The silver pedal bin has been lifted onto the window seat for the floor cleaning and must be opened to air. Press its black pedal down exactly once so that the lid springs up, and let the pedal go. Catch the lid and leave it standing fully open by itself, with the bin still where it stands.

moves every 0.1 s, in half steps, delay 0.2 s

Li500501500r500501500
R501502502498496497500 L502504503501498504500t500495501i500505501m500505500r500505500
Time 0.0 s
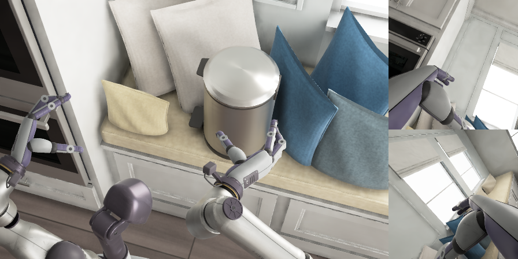C559 R528779417491527596599492511106t516488636i528615637m505616638r482616634 L424779424588525540526545415106t517512636i528385637m505384638r482384634

R502502506497490492500 L506508508500496513500i499506501
R504504509495484486500 L511514512500494523500i499506501m500505500r500505500
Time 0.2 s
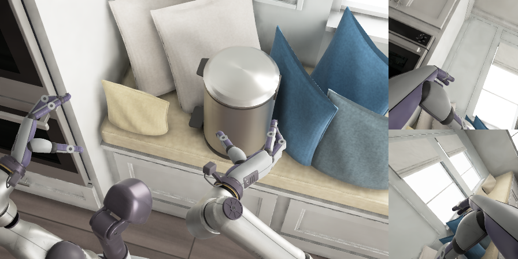C559 R528779417491527596599492512106t516488636i528615637m506616638r482616634 L424779424588525540526545415106t517512636i528386637m505384638r482384634

R505508514492480479500 L514522519498494531500t500494500i500505500m500505500r500505500
R506508515492478473500 L517526522498494534500i500504500m500505500r500505500
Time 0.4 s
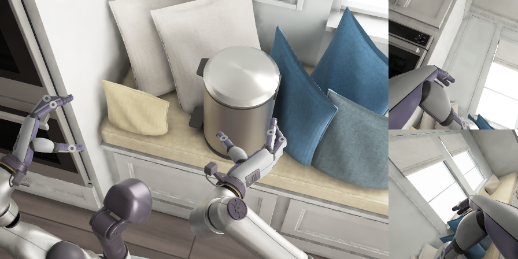C559 R528780418487529595598489517106t516488636i528615637m506616638r482616634 L425780425586531542525547415102t517508637i528390638m505389638r483388634

R505508516494478472500 L518528524498494537500t500495500i500503500m500505500r500505500
R505508516494480469500 L520530527496496538500t500495500i500504500m500505500r500505500
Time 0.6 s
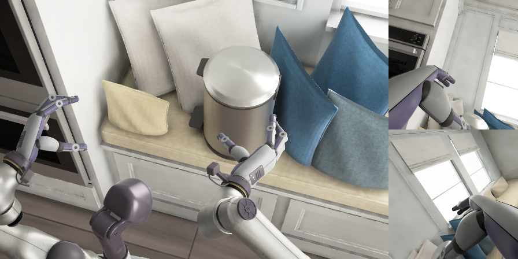C559 R528781419484532593596483523106t516488636i528615637m505616638r482616634 L426782426582539543522549415098t517506637i528393639m506390638r483390634

R504510515496482468500 L520532527495498536500t500495500m500505500r500505500
R504510515498484467500 L522534529495502536500t500495500i500503500m500505500r500505500
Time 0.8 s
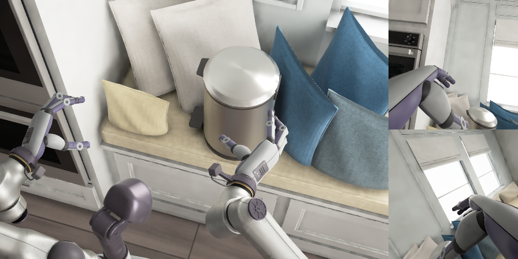C559 R528782421479538590590472533106t516488636i528615637m506616638r482616634 L429787430572553544515551415091t517502637i527395638m506394638r483394634

R505510516499486466500 L524538532495504536500t500495500i500503500m500505500r500505500
R502512519499486466500 L524540535495506536500t500495500i500503500m500505500r500505500
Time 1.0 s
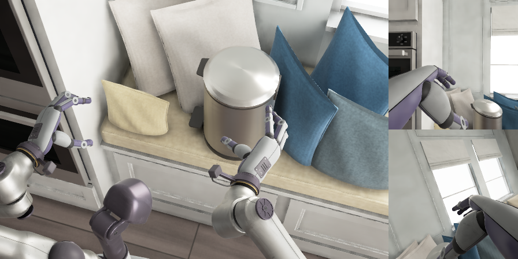C559 R529783423478542588583461539106t516488636i528615637m505616638r482616634 L431791433564563543508551414085t517499637i527398638m505397638r484397634

R503512518502486466500 L525542536494510535500t500495500i500503500m500505500r500505500
R503512518505488466500 L525546539494514532500t500495500i500503500m500505500r500505500
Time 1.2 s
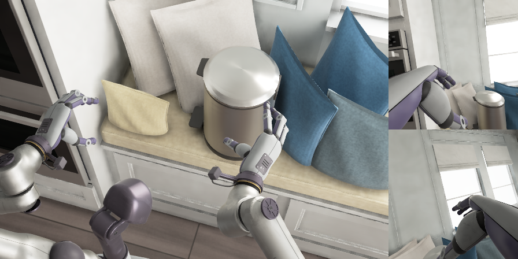C559 R529784424479544587578453543106t516488636i528615637m506616638r482616634 L432794435558570541501550413081t517497637i527399638m506399638r484399634

R502512519505490466500 L529550541494516532500t500495500i500503500m500505500r500505500
R502514519506490465500 L531556544494518532500t500496500i500503500m500505500r500505500
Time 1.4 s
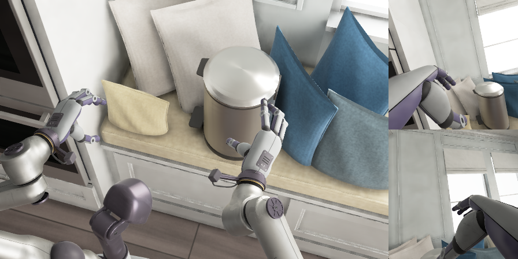C559 R529786427481547586566441547106t516488636i528615637m506616638r482616634 L435801440547580536489546412075t517493637i527401638m505403638r484403634

R503516520508488467500 L535562549494522529500t500496500i500503500m500505500r500505500
R503516520508488467500 L535568554495526524500t500496500i500503500m500505500r500505500
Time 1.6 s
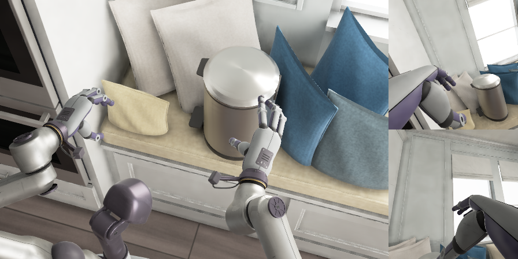C559 R530787428483547586559435548106t516488636i528615637m506616638r482616634 L437805444541585533480543412071t517491637i527402638m506405638r484405634

R504516522508488467500 L536574558497528520500t500496500i500503500m500505500r500505500
R504516525509484468500 L539580561499528516500t500496500i500504500m500505500r500505500
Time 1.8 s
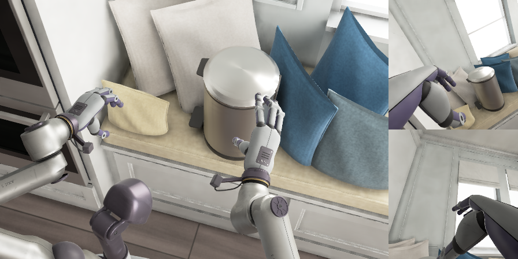C559 R530789431485547587547426548106t516488636i528615637m505616638r482616634 L441812449533590527468538413066t517489637i527404638m505408638r485408634

R505518526507482470500 L540582563500528513500t500496500m500505500r500505500
R506518528504480472500 L539580561502524506500t500496500i500504500m500505500r500505500
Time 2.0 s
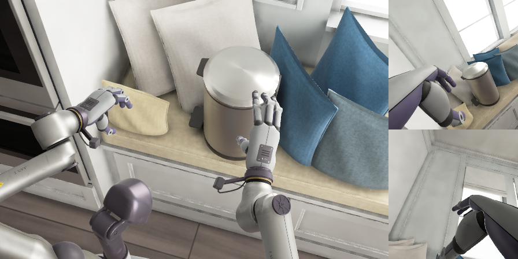C559 R531791434487546588532418547106t516488636i528615637m506616638r482616634 L446822457528594522453533418060t517486637i526406638m506412638r485412634

R507518530498476474500 L539582561504520502500t500496500i500504500m500505500r500505500
R506518528492472479500 L536582561504516499500t500496500i500504500m500505500r500505500
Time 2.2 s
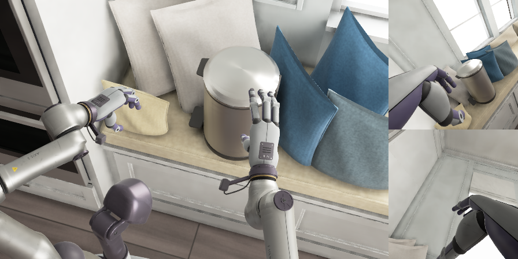C559 R531793437486546588519414548106t516488636i528615637m505616638r482616634 L450831463526595518443530423055t517483637i526408638m506415638r485415634

R506518528487472482500 L539582561503512498500t500496500i500505500m500505500r500505500
R504516529481474484500 L536582561505508496500t500496500i500505500m500505500r500505500
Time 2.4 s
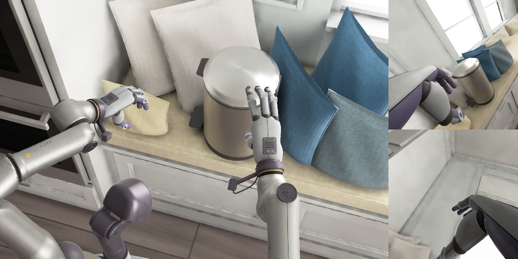C559 R532795440482548586506413550106t516488636i528615637m505616638r482616634 L455841470527595518438531428050t517481637i526411638m506418638r485418634

R507514530478476487500 L536580561506504495500t500496500i499506500m500505500r500505500
R506512528474480489500 L535578559504500495500t500496500i499506500m500505500r500505500
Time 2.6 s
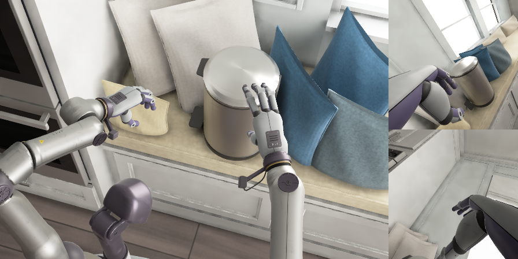C559 R532797443476555580494417555106t516488636i528615637m505616638r482616634 L459850477529594518436533431045t517479637i526414638m505421638r486421634

R506512528473486490500 L534576555504494495500t500496500i499506500m500505500r500505500
R503512528470490490500 L532576556505490496500t500496500i499506500m500505500r500505500
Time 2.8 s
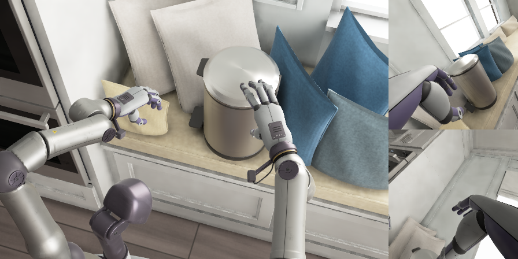C559 R533799446472563572485423562106t516488636i528615637m505616638r482616634 L463859484530593519436535432040t517477637i525417638m505425638r486424634

R504514529467496492500 L535580559503486500500t500496500i499507500m500505500r500505500
R506514531466502491500 L539584561501482502500t500496500i499507500m500505500r500505500
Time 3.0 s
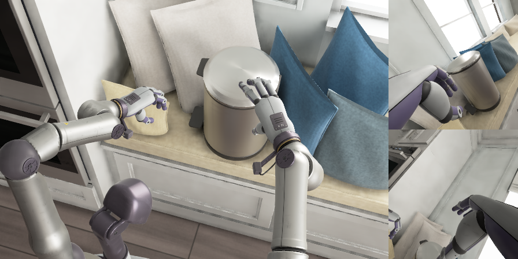C559 R533801448471572564479430569106t516488636i528615637m505616638r482616634 L467867490532592521438537431034t517474637i525421638m506428638r486427634

R503514530468510491500 L539582558500480500500t500495500i499507500m500505500r500505500
R501514532468516491500 L539582558500478500500t499495500i499507500m500505500r500505500
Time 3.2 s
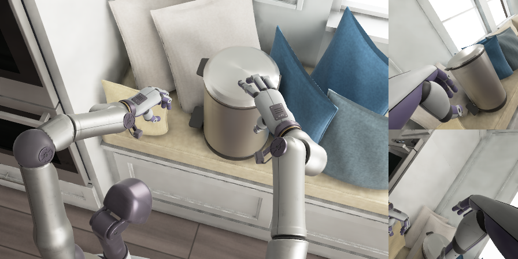C559 R534803451473580553476441577106t516488636i528615637m506616638r482616634 L471876497530592523442538428028t517472637i525425638m506431638r487430634

R503514530473520490500 L539580558500474503500t499495500i499507500m500505500r500505500
R504518532478526491500 L538576557498474501500t500495500i499507500m500505500r500505500
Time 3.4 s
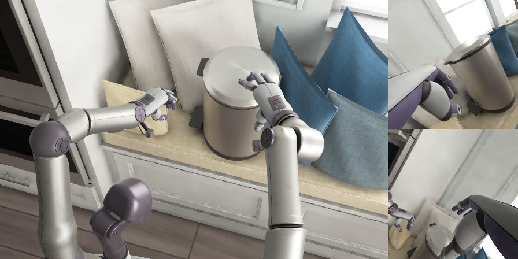C559 R534805454478587543478452585106t516488636i528615637m505616638r482616634 L475885503529592526448537423022t517470637i524429638m505434638r487433634

R501518532481530492500 L532564549498476501500t500495500i499507500m500505500r500505500
R501520534486532491500 L526552541497480502500t500495500i499507500m500505500r500505500
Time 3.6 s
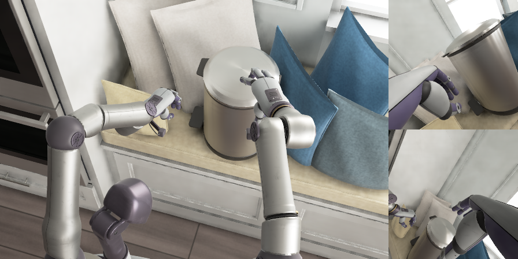C559 R535807457484592536483462591106t516488636i528615637m506616638r482616634 L479894510525593528456536418015t516467637i524434638m505437638r487436634

R502522533493534490500 L520538530497484500500t500495500i499507499m500505500r500505500
R504524535501532492500 L513524520499488498500t500495500
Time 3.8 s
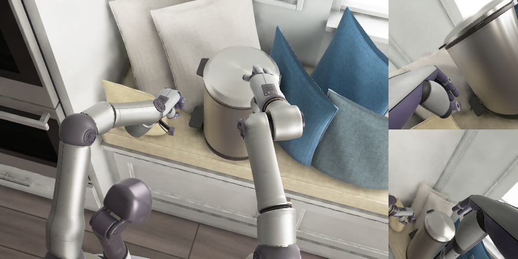C559 R535809461491595530493469595106t516488636i528615637m505616638r482616634 L482901515522593529463535414008t517464637i523438639m506440638r487439634

R502522533505528494500 L507512510500494500500t500495500
R502520529506524495500 L504504505t500495500i500501500
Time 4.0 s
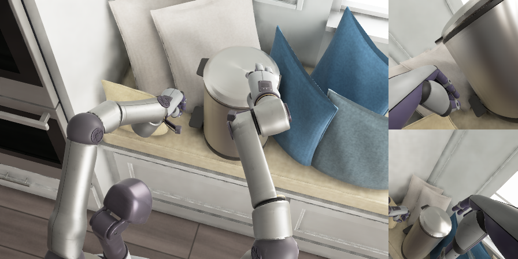C559 R536812464499596529504471596106t516488636i528615637m506616638r482616634 L484905518521594529468534412002t517461637i523442638m505443638r488442634

R501516524508518497500 Lt500494500
R502512516506510498500 Lt500493498i500504499m500502499
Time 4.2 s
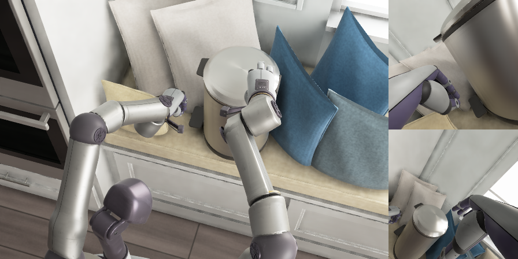C559 R536814468504595530514469594106t516488636i528615637m505616638r482616634 L485906519520594529469534411000t517458637i523444638m505444638r488444634

R502506509 Lt502483493i499511496m500505497
R501502504503502500500 Lt502478490i499514494m500507496
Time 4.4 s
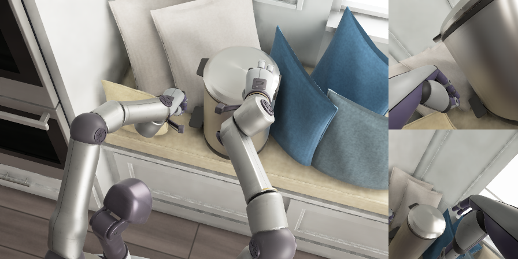C559 R537816470507594533519467592106t516488636i528615637m505616638r482616634 L485906519520594529469534411000t517456637i523443638m506444638r488444634

Lt504469485i498519491m500509495
hold
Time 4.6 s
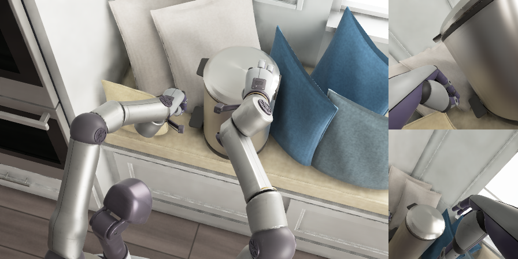C559 R537816471507594533519466592106t516488636i528615637m506616638r482616634 L485906519520594529469534411000t516454636i523444638m506445637r488444634

hold
L510518513t504475488i499517492m500507496
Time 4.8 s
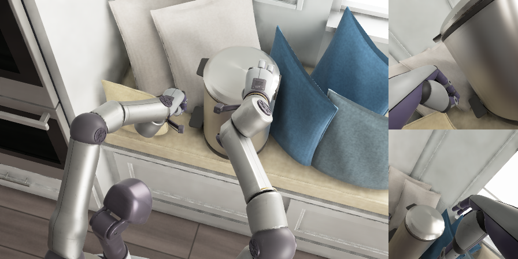C559 R537816471507594534520465592106t516488636i528615637m505616638r482616634 L485906519520594529469534411000t516452636i523444638m505446637r488444634

L520538527
L529558541t505473486i498519491m500508496
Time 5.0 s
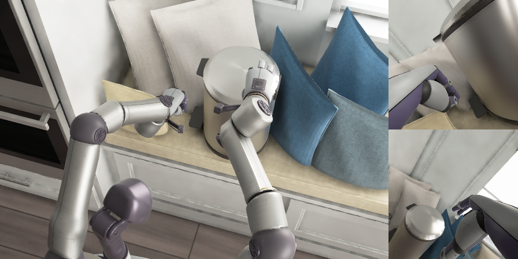C559 R537816471507594534520465592106t516488636i528615637m505616638r482616634 L485906520520593529469534411000t516451636i523444638m506446637r488444634

L532568546
L533578543t505472486
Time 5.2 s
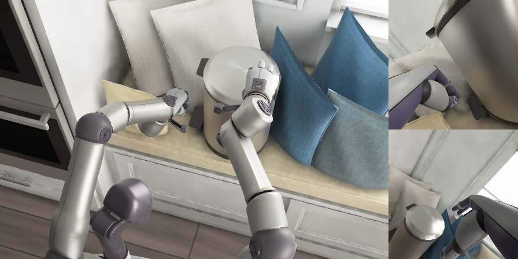C559 R537816471507594534520465592106t516488636i528615637m506616638r482616634 L487910522520594529469534411000t516451636i523444638m505446637r488444634

L529580538500498500500
L522576533
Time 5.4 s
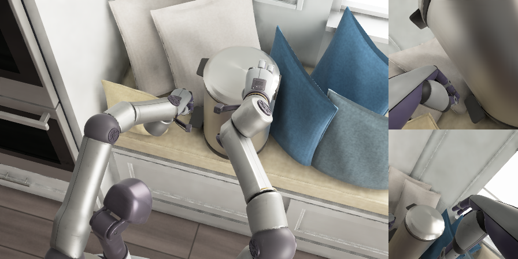C559 R537816471507594534520465592106t516488636i528615637m506616638r482616634 L490917527520594529469534411000t516451635i523444638m505446637r488444634

L516566525
L512558516
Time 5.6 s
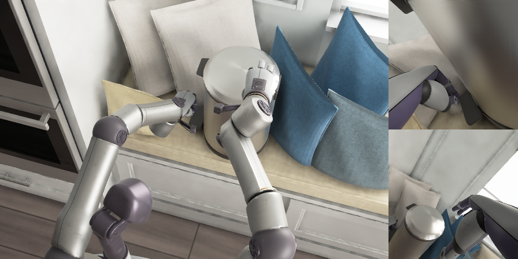C559 R537816471507594534520465592106t516488636i528615637m506616638r482616634 L494928532519594528470533411000t516451635i523444638m505446637r488444634

L507548510
L505540506
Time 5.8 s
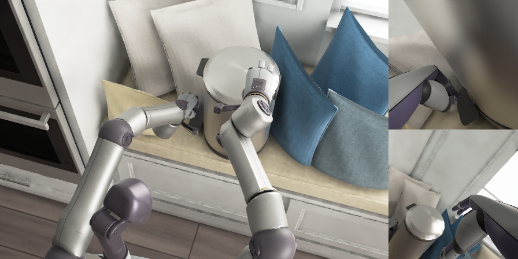C559 R537816471507594534520465592106t516488636i528615637m505616638r482616634 L495936535519594529470533411000t516451635i523444638m505446637r488444634

L502538503
L500532500
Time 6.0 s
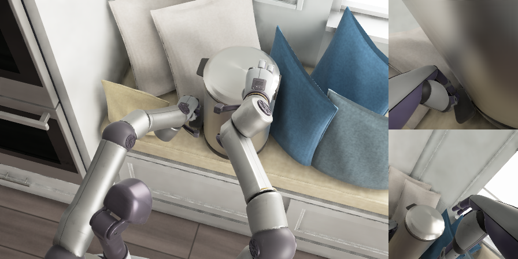C559 R537816471507594534520465592106t516488636i528615637m505616638r482616634 L496940535519594529470534411000t516451635i523444638m506446637r488444634

L500540497
L500550497
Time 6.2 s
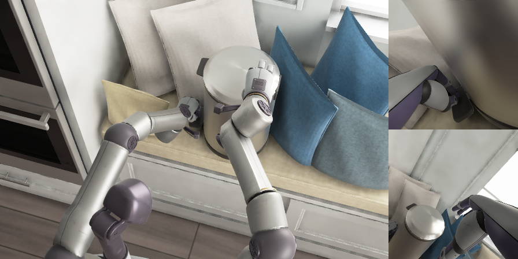C559 R537816471507594534520465592106t516488636i528615637m506616638r482616634 L496942536520594529470534411000t516450635i523443638m505446637r488444634

L500554497
L500552497t504475487
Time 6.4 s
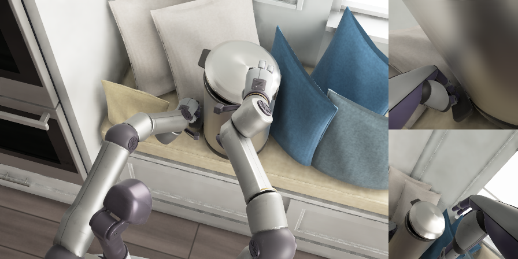C559 R537816471507594534520465592106t516488636i528615637m505616638r482616634 L496944536520593530470535411000t516449635i523443638m505445637r488444634

L499546498
L499536498
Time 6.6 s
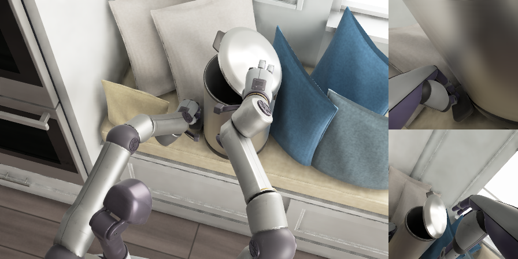C559 R537816471507594534520465592106t516488636i528615637m506616638r482616634 L496947536520593530470535411000t516449635i523442639m505445637r488444634

hold
hold
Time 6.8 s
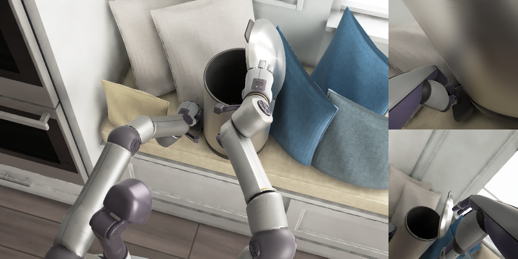C559 R537816471507594534520465592106t516488636i528615637m505616638r482616634 L496949536520593530470535411000t516449635i523442639m505445637r488444634

hold
R475508524
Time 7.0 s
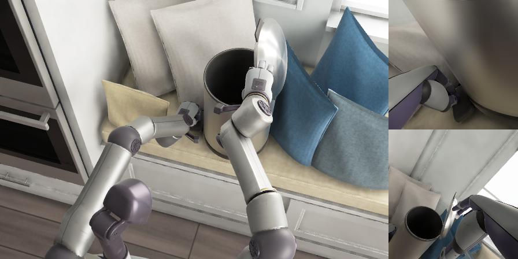C559 R537816471507594534520465592106t516488636i528615637m505616638r482616634 L496949536520593530470535411000t516449635i523442639m506445637r488444634

R449514551500498500500
R438520574499496498500
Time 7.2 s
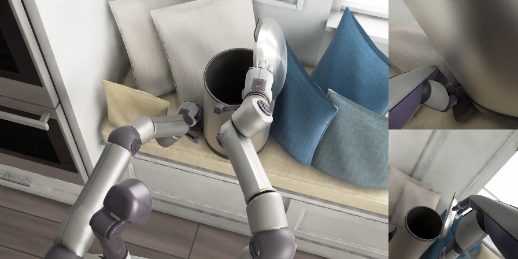C559 R537816471507594534520465592106t516488636i528615637m506616638r482616634 L496949536520593530470535411000t516449635i523442639m505445637r488444634

R439518586500496500500
R446518598500496500500
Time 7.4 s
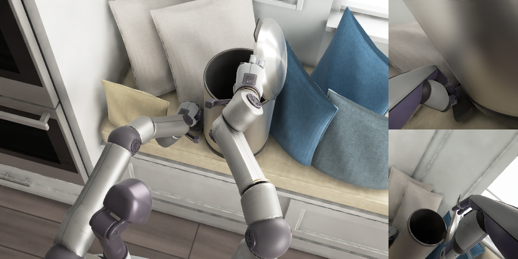C559 R531818476507594534519466592106t516488636i528615637m506616638r482616634 L496949536520593530470535411000t516449635i523442639m506445637r488444634

R460516600
R479514606500496500500
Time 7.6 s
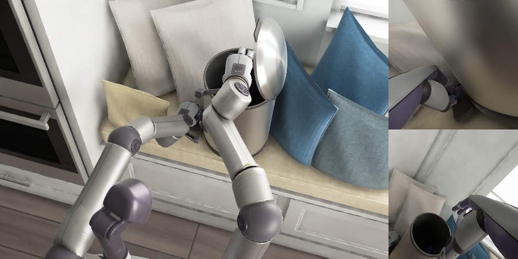C559 R523820488506594533518466592106t516488636i528615637m505616638r482616634 L496949536520593530470535411000t516449635i523442639m505445637r488444634

R499508606 L499514496
R511506594503498500500 L500474497
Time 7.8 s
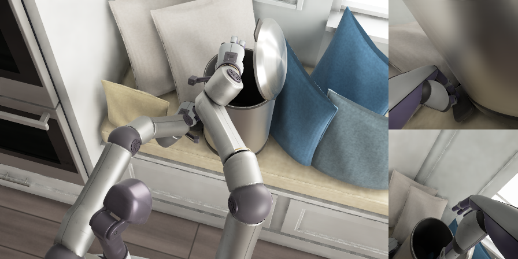C559 R520822497506594533517466593106t516488636i528615637m505616638r482616634 L496949536520593530470535411000t516449635i523442639m506445637r488444634

R518502574503498500500 L499428496
R517496540 L494400489
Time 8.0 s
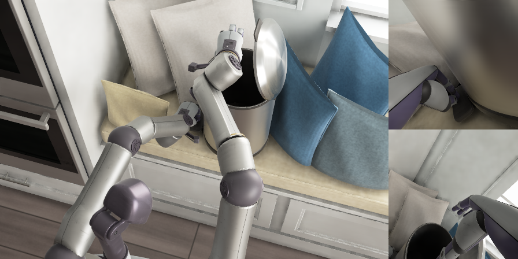C559 R519822508506594533516467593106t516488636i528615637m506616638r482616634 L496949536520593530470535411000t516449635i523442639m505445637r488444634

R513494510 L486410475
R522486496 L479416466
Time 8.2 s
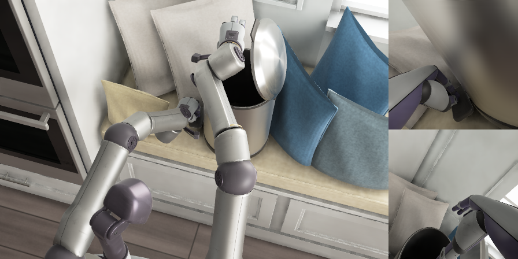C559 R521823518505594533515467593106t516488636i528615637m505616638r482616634 L496939535519594530470534411000t516449635i523442638m506445637r488444634

R536482491502502499500 L475424461t504476488i498520491m500508496r500499500
R555474483502506499500 L472426456t502494498i500503499m500492501r499486504
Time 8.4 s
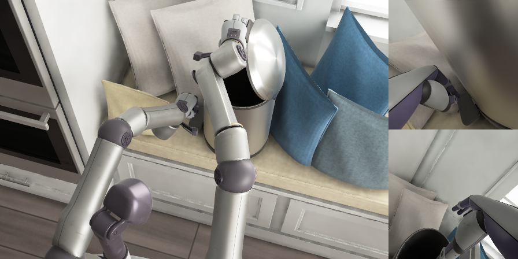C559 R523822518505594533515466593106t516488636i528615637m506616638r482616634 L494930532519594530470534411000t516449635i523442638m506445637r488444634

R570470480500508500500 L467428452t500533506i502476504m500462505r497465505
R582472479500510500500 L465430451t499551503i505449500m500448502r496451502
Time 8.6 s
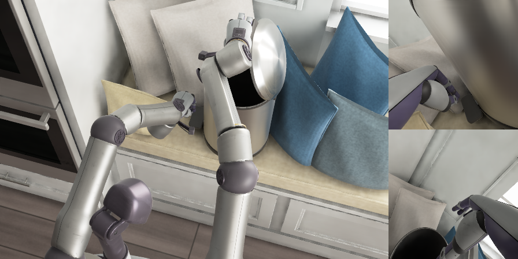C559 R526821517505594534515466593106t516488636i528615637m505616638r482616634 L492924529520594529470534411000t516450635i523443638m505445637r488444634

R582478479500510500500 L467434452t500554501m500450499r496454496
R577484479500508500500 L469442456t501539495i503469497
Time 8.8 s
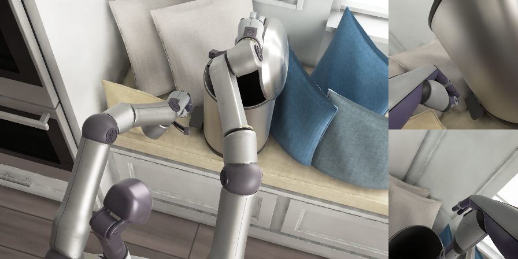C559 R533817515507594534518466592106t516488636i528615637m505616638r482616634 L489916524520593530470535411000t516453636i523439639m506435639r487430638

R567490482500506500500 L473450460i502485496m500487497
R552496486500506500500 L480464470
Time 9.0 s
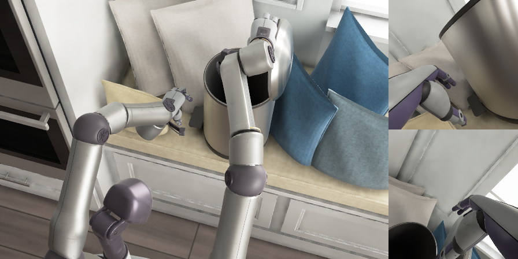C559 R544814512508594533522466591106t516488636i528615637m506616638r482616634 L484907518520593530470535411088t516499639i527396640m506392640r483391636

R536500491 L484476479
R524500495500504500500 L492488489
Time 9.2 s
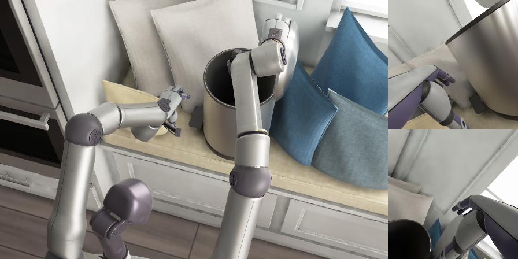C559 R550814511508594533523466591106t516488636i528615637m506616638r482616634 L482903515520593530470534411105t516509636i528390639m505386638r482385634

R515500496 L498498497
hold
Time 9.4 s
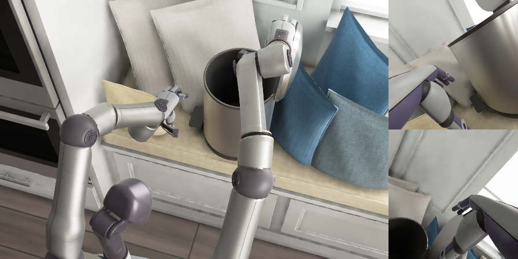C559 R555814509509594533525466591106t516488636i528615637m506616638r482616634 L480900512520594529470534411106t517512635i528386637m506384638r482384634

hold
hold
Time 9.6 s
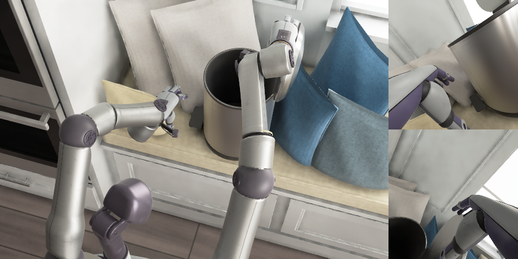C559 R556814509509594533526466590106t516488636i528615637m505616638r482616634 L480900512519594529470534411106t517512635i528385637m506384638r482384634

R480490483
R458482461
